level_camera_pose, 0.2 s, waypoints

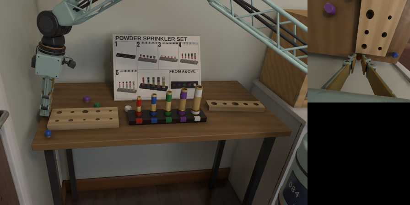R -394 533 866, -21 98 -4, 17 0 -99, 22. Base. Camera 1368, 3 48 87, 100 -6 0
R402633466479598496517500401022 B500500500

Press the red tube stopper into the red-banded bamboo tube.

R402633466479598496517500401000
